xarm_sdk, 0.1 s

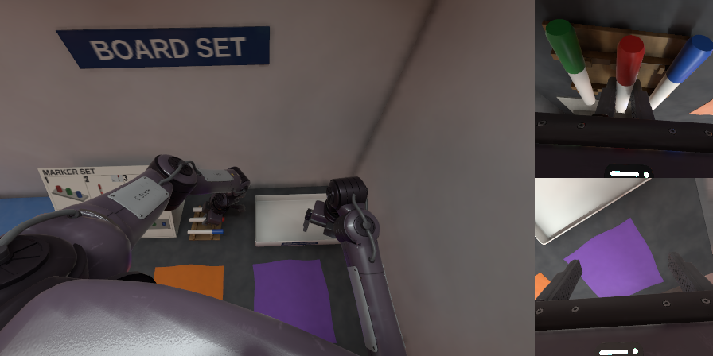R 443 -28 1041, 0 0 -100, 0 -100 0, 110. L 435 418 831, -21 51 -84, -92 -39 -1, 17. Base. Camera 127 29 1650, 57 23 -79, 37 -93 0
right.set_servo_cartesian([443.1, -27.8, 1041.2, 179.9, 0.1, 0.0])
right.set_gripper_position(850)
left.set_servo_cartesian([435.0, 417.9, 830.6, -179.6, 33.2, -67.0])
left.set_gripper_position(130)
base.move(0.0, 0.0, 0.0)

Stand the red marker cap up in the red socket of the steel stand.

right.set_servo_cartesian([442.7, -27.4, 1041.5, 179.9, 0.1, 0.0])
left.set_servo_cartesian([428.3, 424.4, 861.4, -171.8, 30.4, -55.8])
left.set_gripper_position(4)
base.move(-0.1, -0.1, 0.0)
